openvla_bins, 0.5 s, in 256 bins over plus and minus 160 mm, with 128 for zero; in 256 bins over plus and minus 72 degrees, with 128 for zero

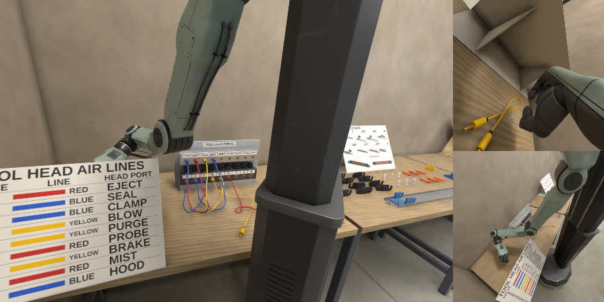R -471 145 737, -49 87 -2, 6 1 -100, 9, tips 22 36 129, 23 77 130, 8 53 89, -13 48 80. Base. Camera 491, 6 -94 -32

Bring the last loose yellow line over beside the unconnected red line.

82 170 96 159 91 119 20 128 128 128 128 128 128 128 128 128 128 128 128 128 128 128
